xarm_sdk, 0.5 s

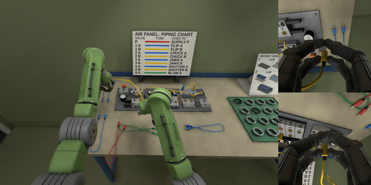R 558 -17 162, 51 20 -84, -37 93 0, 0, tips 18 -6 147, 18 6 148, -18 11 147, -18 -12 146. L 689 192 192, 27 -3 -96, 13 99 1, 0, tips 18 5 146, 18 -7 146, -18 -12 147, -18 11 147. Base. Head 0 46. Camera 112 7 744, 70 0 -72, 0 -100 0
right.set_servo_cartesian([558.3, -17.4, 162.3, -180.0, 33.1, -158.0])
right.set_gripper_position(0)
right.move_thumb(18.1, -5.6, 147.5)
right.move_index(18.4, 5.7, 148.3)
right.move_middle(-18.4, 11.0, 146.7)
right.move_ring(-18.4, -12.1, 146.4)
left.set_servo_cartesian([688.7, 192.1, 192.2, 179.7, 15.6, 172.2])
left.set_gripper_position(0)
left.move_thumb(18.3, 5.5, 145.8)
left.move_index(18.4, -7.0, 145.7)
left.move_middle(-18.4, -12.0, 146.8)
left.move_ring(-18.4, 11.1, 146.8)
base.move(0.0, 0.0, 0.0)
head.move(0.0, 45.7)

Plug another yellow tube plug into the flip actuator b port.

right.set_servo_cartesian([559.0, -20.2, 161.9, -180.2, 33.1, -158.1])
right.move_thumb(18.1, 0.5, 144.7)
right.move_index(18.4, -5.6, 143.4)
right.move_middle(-18.4, 3.4, 143.9)
right.move_ring(-18.4, -4.6, 143.6)
left.set_servo_cartesian([689.7, 189.5, 192.0, 179.5, 15.4, 172.2])
left.move_thumb(18.3, 2.1, 144.2)
left.move_index(18.4, -2.0, 143.2)
left.move_middle(-18.4, -4.4, 143.6)
left.move_ring(-18.4, 3.1, 143.7)
base.move(68.9, -106.8, 0.0)
